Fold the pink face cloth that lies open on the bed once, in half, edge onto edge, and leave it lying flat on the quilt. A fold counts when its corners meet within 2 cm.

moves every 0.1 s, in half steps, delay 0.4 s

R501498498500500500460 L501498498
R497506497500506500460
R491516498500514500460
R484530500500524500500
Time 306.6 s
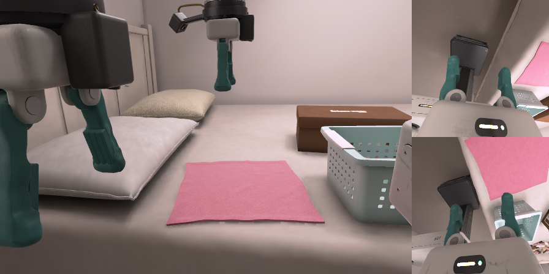C517 R506516363500600500517500598072e556425316 L476525290500600500517500599072e525433243

R477542502502534501500
R473550501502540501471
R470552501502542501500
R470552501502540501500
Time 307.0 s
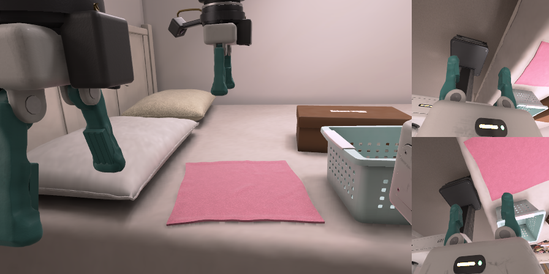C517 R504519363501600500526500597060e553426318 L476525291500600500517500598072e525433243

R472550503502540501500
R472552500500542503500
R472552500500542503500
R470552501502542501500
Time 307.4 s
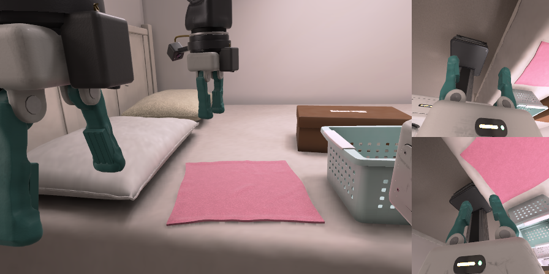C517 R499529364501600500548500588032e547428322 L476525291500600500517500598072e525433243

R469552503502542501500
R467552502502542501500
R469552503502540501500
R470552501499540502500
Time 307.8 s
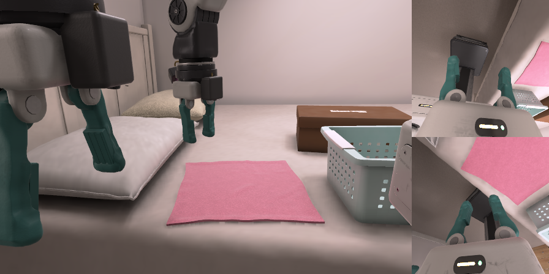C517 R492541365500600500573500568031e536434328 L476525291500600500517500598072e525433243

R472554503500540503500
R473556501502542501500
R473560501502542501500
R476562501502542501500
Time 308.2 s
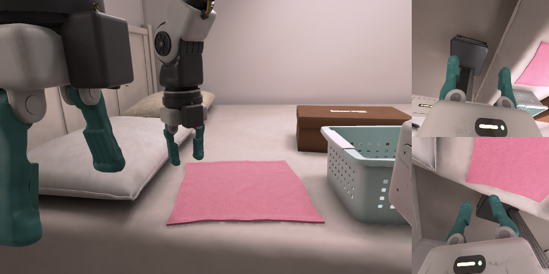C517 R486552365501600500589500545031e526442331 L476525291500600500517500598072e525433243

R477566502502540501500
R482558500502536501500
R487546500500528503500
R493526499500516503500
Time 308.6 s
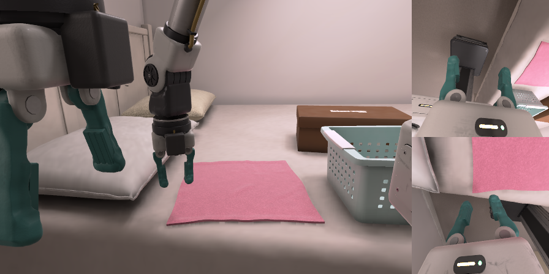C517 R480564366500600500598500518031e518451333 L476525291500600500517500598072e525433243

hold
R498500499500502500500
hold
R501498498
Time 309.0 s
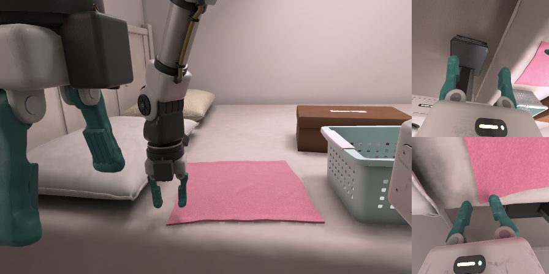C517 R477574366500600500600500498031e512459334 L476525291500600500517500598072e525433243

hold
hold
R503496497
R503494497
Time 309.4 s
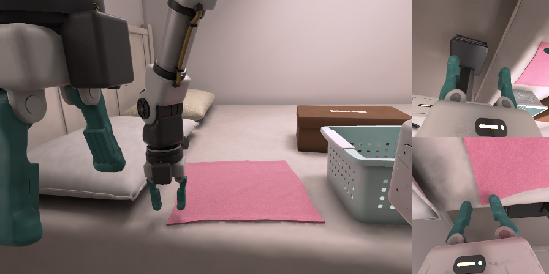C517 R477574366500600500600500497031e512460334 L476525291500600500517500598072e525433243

hold
hold
hold
hold
R504502495
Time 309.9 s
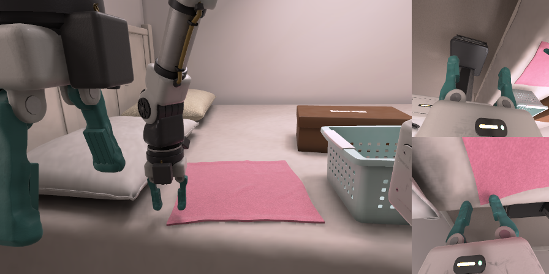C517 R477574366500600500600500497031e512459334 L476525291500600500517500598072e525433243

R505506494
R506508492
R505508494
R505508494
R505508494
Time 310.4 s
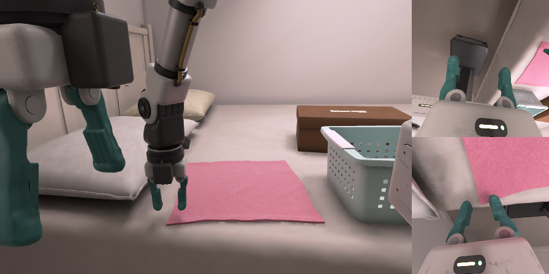C517 R478575366500600500600500497031e512459334 L476525291500600500517500598072e525433243

R504510495500498500500
R501510498
R500510500
R501510498
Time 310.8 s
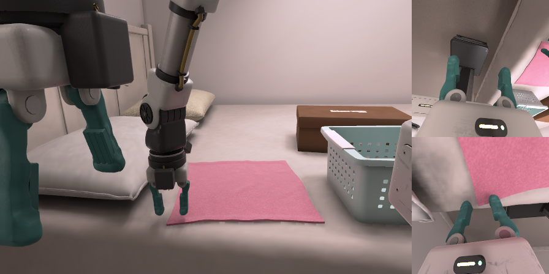C517 R478577365500600500600500497031e512460334 L476525291500600500517500598072e525433243

R501510498
R501510498
R501510498
R501498498
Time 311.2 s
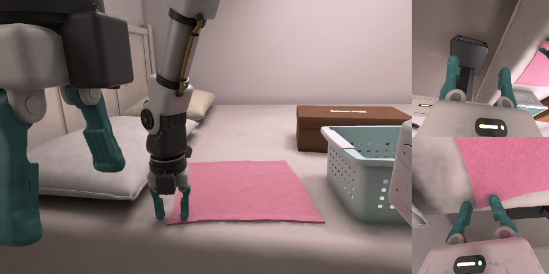C517 R478579365500600500600500498031e511462335 L476525291500600500517500598072e525433243

hold
hold
R501498498
hold
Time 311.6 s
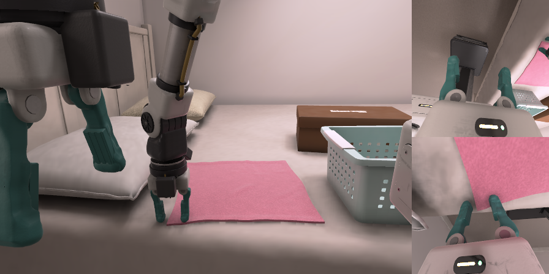C517 R478580365500600500600500498031e511463335 L476525290500600500517500598072e525433243

hold
R501498498502500501469
hold
hold
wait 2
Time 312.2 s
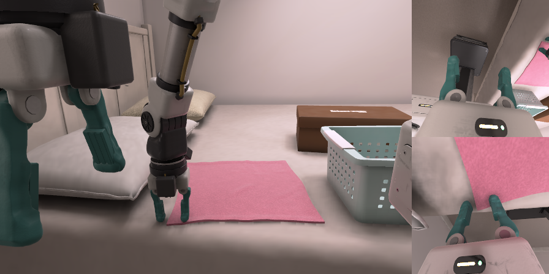C517 R478580365500600500600500498031e511462335 L476525291500600500517500598072e525433243

hold
hold
R501500498
R501502498
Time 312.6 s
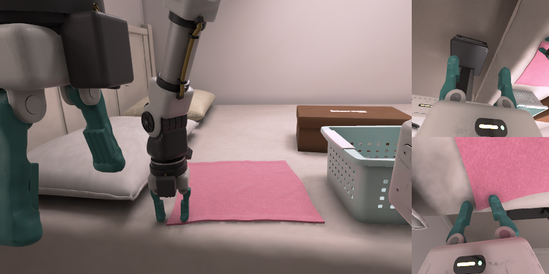C517 R478580365500600500600500498013e511462335 L476525291500600500517500598072e525433243

hold
R500502497
hold
R501500498
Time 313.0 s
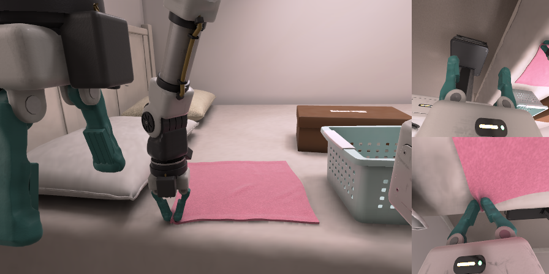C517 R479580365500600500600500498003e511463335 L476525291500600500517500598072e525433243

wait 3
R510478500
R522458502
R539434506
R555424509
R569424513
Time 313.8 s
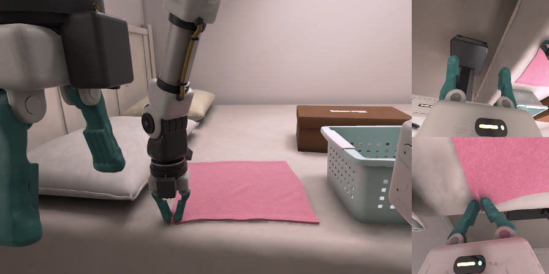C517 R479580365500600500600500498003e511462335 L476525291500600500517500598072e525433243

R581436515
R591448518
R597460518
R601476519
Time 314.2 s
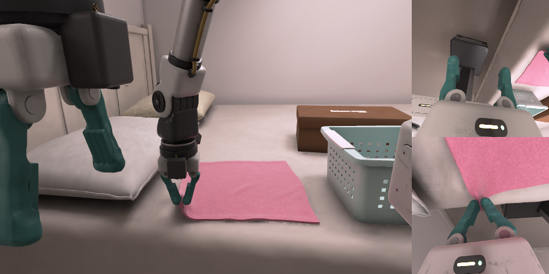C517 R487567366499600501600501498003e520449334 L476525291500600500517500598072e525433243

R603490520
R603508520
R601524519
R597538518
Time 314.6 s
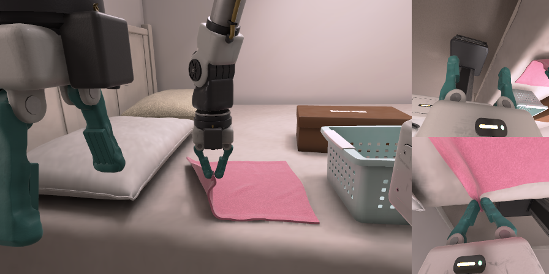C517 R504558370499600500600501498003e531440335 L476525291500600500517500598072e525433243

R592546517
R585556516
R577562514
R559554510
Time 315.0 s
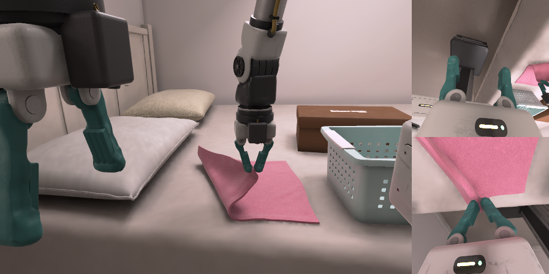C517 R522560374499600500600501498003e538439340 L476525291500600500517500598072e525433243

R539540506
R519520503
hold
R501498498
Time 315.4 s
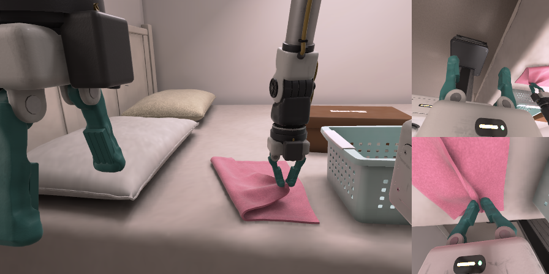C517 R540573378500600500600500498003e546447355 L476525291500600500517500598072e525433243

hold
hold
R493480496
R484462492
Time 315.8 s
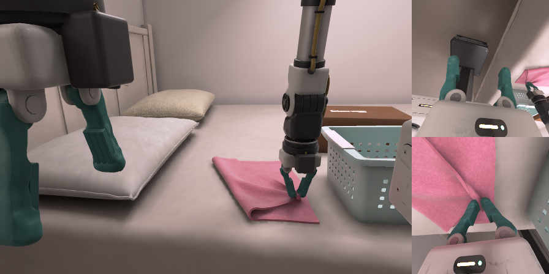C517 R544577378500600500600500498003e548449357 L476525291500600500517500598072e525433243

R474444478
R468442460
R466460438
R476490423
R503528440
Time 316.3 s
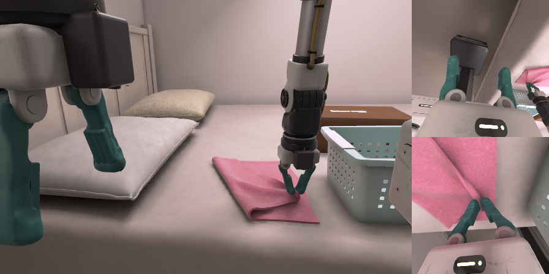C517 R542572378500600500600500498003e546444352 L476525291500600500517500598072e525433243

R530552467
R537554487
R532538493
R518518494
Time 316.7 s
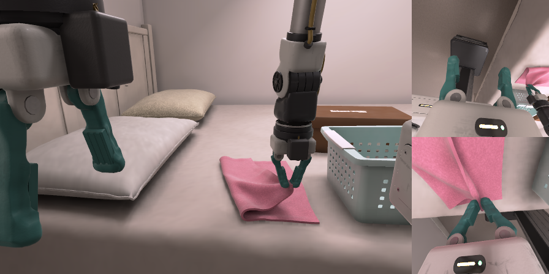C517 R536567366500600501600500498003e543440345 L476525290500600500517500598072e525433243

hold
hold
R501498498
hold
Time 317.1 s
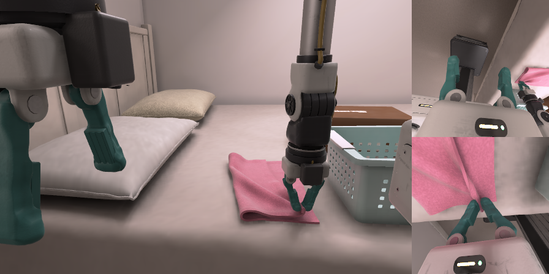C517 R542577363500600500600500498003e546447355 L476525291500600500517500598072e525433243

hold
R501498498500500500528
hold
hold
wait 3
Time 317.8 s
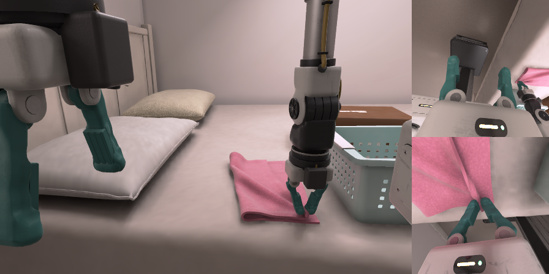C517 R543577363500600500600500498003e546447355 L476525291500600500517500598072e525433243

R502486501
R506466505
R506446518
R500432541
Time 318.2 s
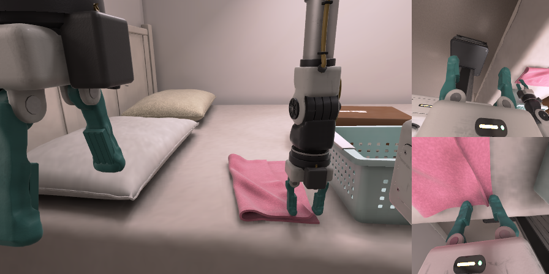C517 R543577363500600500600500498031e546447355 L476525291500600500517500598072e525433243

R492438566
R485456587
R482474600
R481484604
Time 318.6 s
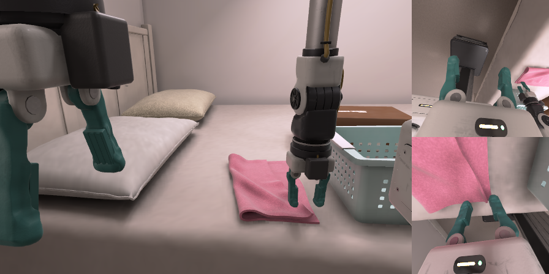C517 R543571365500600500600500498031e548442350 L476525291500600500517500598072e525433243

R481488604
R483492602
R483498602
R483506602
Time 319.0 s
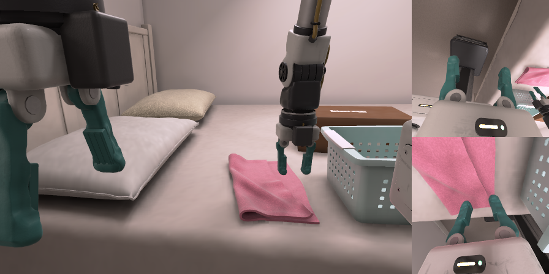C517 R540562383500600500600500498031e547441348 L476525291500600500517500598072e525433243

R483514602
R484520601
R484520588
R489518566
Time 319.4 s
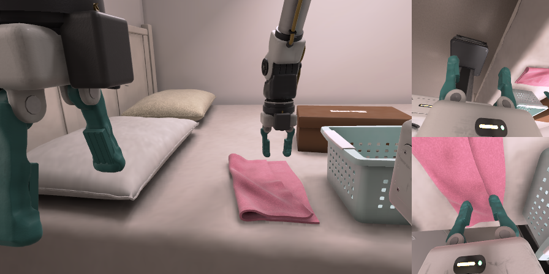C517 R536561404500600499600500498031e544450356 L476525291500600500517500598072e525433243

R492512540
hold
R500500503
hold
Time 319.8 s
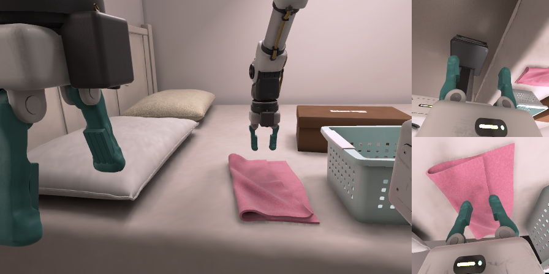C517 R533565421500600499600500498031e543460363 L476525291500600500517500598072e525433243

hold
R520534514500506500500
R538562526500512500500
R535556521
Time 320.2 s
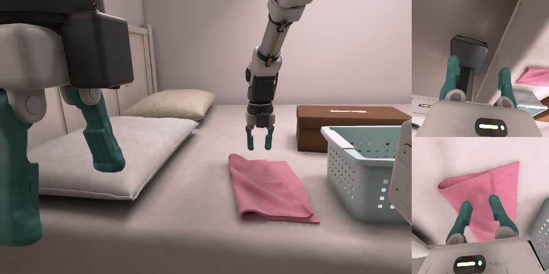C517 R532566426500600500600500498031e543465365 L476525291500600500517500598072e525433243

hold
R504500498
hold
hold
